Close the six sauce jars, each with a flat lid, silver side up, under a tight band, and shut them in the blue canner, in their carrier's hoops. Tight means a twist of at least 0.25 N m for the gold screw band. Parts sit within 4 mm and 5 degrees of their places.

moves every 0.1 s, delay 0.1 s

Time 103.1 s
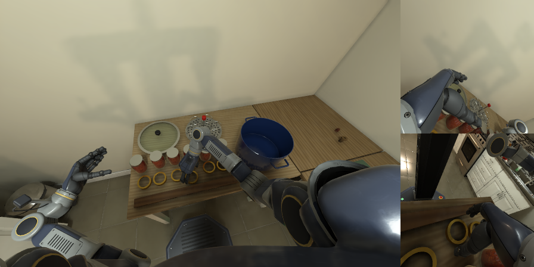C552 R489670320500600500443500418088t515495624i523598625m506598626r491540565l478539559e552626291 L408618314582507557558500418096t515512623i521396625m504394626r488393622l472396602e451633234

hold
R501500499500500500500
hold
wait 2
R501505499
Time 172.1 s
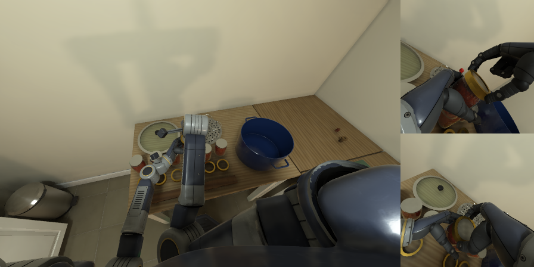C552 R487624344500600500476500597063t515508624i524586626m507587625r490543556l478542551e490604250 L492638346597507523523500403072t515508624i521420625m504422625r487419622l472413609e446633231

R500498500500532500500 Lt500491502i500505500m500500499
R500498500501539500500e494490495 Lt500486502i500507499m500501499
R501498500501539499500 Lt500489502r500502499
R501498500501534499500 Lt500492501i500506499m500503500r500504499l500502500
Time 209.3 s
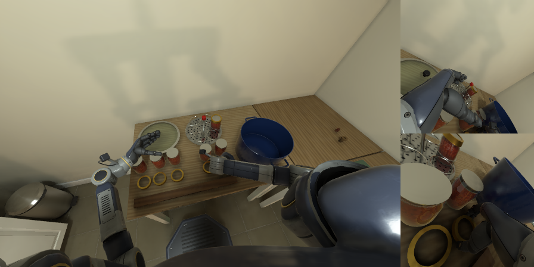C552 R533681338500600500562500578063t516509625i524587625m506587625r490542556l478542551e588614290 L453626339596507526526500403096t515512623i521394624m504394625r488393622l472396602e448633234

Re488520468
Re485518468
Re483517469
Re481515470
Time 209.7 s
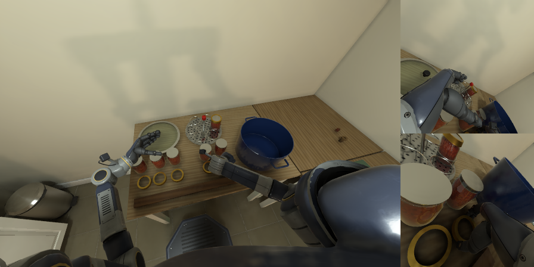C552 R533681338500600500562500578063t516509625i524587625m506587625r490543556l478542551e583623275 L453626339596507526526500403096t515512623i521394624m504394625r488393622l472396602e448633234

Re479513472
Re479511475
R500495499e486507483
R500489498e495502493
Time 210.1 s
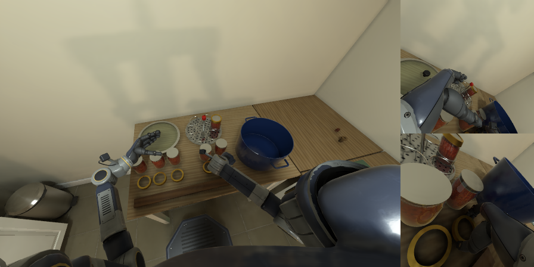C552 R533681338500600500562500578063t516509625i524586625m506587625r490543556l478542551e573629262 L453626340596507526526500403096t515512623i521394624m504394625r488393622l472396602e448633234

R501480499
R501470500
R500460502
R499453505
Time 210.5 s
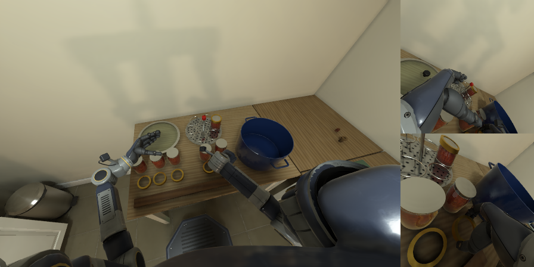C552 R534673338500600500562500578063t516509625i524586625m506587625r490543556l478542551e573629261 L453626340596507526526500403096t515512623i521394624m504394625r488393622l472396602e448633234

R499457507500491500500e481505498
R500468507500476500500e515496505
R501478509501462500500e546485509
R501487507500453500500
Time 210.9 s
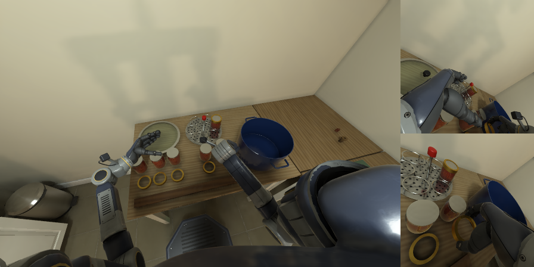C552 R534655342500600500548500588063t516509625i524586625m506587625r490543556l478542551e570630262 L453626340596507526526500403096t515512623i521394624m504394625r488393622l472396602e448633234

R501491506500449500500
R499493506500448500500t501536493m500482497
R498494506500450501500
R498495507500452501500
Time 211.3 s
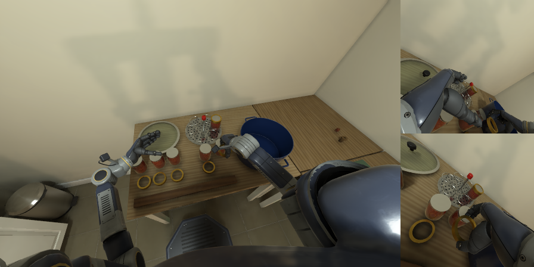C552 R533650345501600500475501597063t516509625i524586625m506587625r490543556l478542551e595617267 L452626340596507526526500403096t515512623i521394624m504394625r488393622l472396602e447633234

R499496508500454501500
R500497509499456501500e517463534
R500497510499456501500
R499497510500454501500
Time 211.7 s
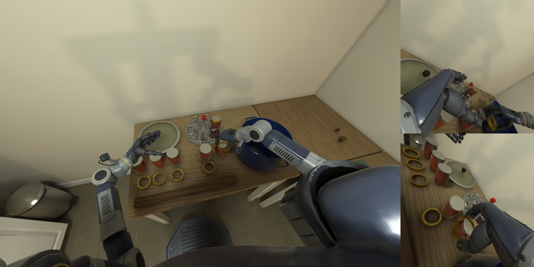C552 R533649349502600499413502550063t515509625i524586625m506587625r490543556l478542551e609595284 L453626340596507526526500403096t515512623i521394624m504394625r488393622l472396602e448633234

R498497510500451501500
R498497510500449501500
R498497510500449501500e470486550
R498498510500450501500e465482550
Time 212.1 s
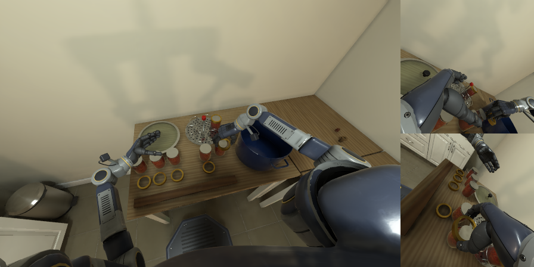C552 R533648353501600500401501487063t515509625i524586625m506587625r490543556l478542551e603591299 L453626339596507526526500403096t515512623i521394624m504394625r488393622l472396602e448633233

R498498510500451501500e460482546
R498499508500455500500e459484539
R498499507501461500500e462486530
R499502508501470499500e467490521
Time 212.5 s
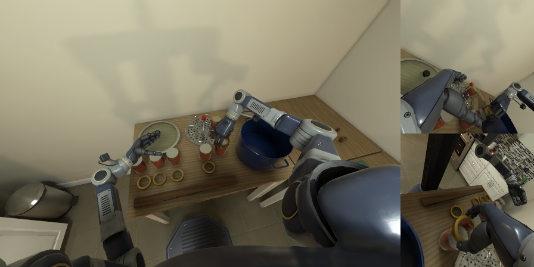C552 R532647357500600499435499424063t515509625i524586625m506587625r490543556l478542551e587584318 L453626339596507526526500403096t515512623i521394624m504394625r488393622l472396602e448633233

R500504508500479499500e471493516
R500506506500488500500
R500508502
R501507499
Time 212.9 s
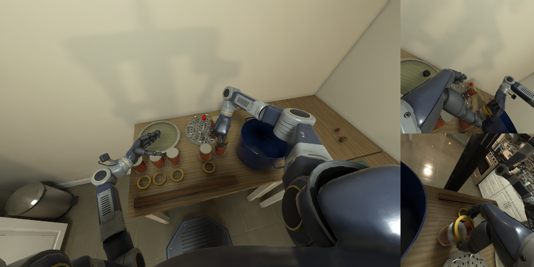C552 R532649361500600500465500406063t515509625i524586625m506587625r490543556l478542551e575581325 L453626339596507526526500403096t515512623i521394624m504394625r488393622l472396602e448633233

R501503499
hold
hold
hold
R500504498500500499500
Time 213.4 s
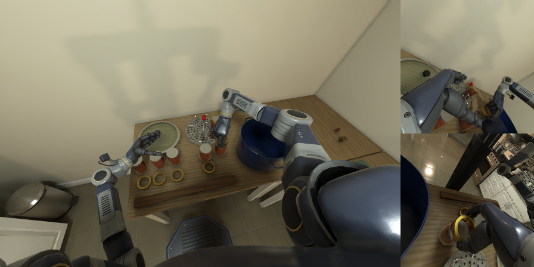C552 R532651362500600500465500406063t515509625i524586625m506587625r490543556l478542551e574582325 L453626339596507526526500403096t515512623i521394624m504394625r488393622l472396602e448633233

R500508498
R500511499
R500513499
R500512499
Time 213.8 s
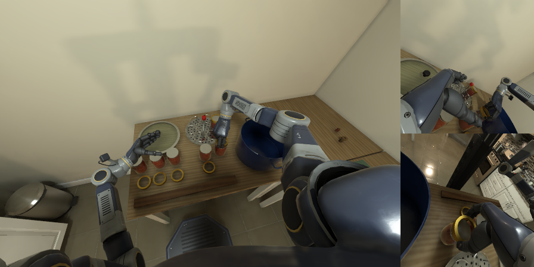C552 R532655361500600500465500406063t515509625i524586625m506587625r490543556l478542551e572584325 L453626339596507526526500403096t515512623i521394624m504394625r488393622l472396602e448633233

R500509499
R501505498
R500503498
R500503498500502500500
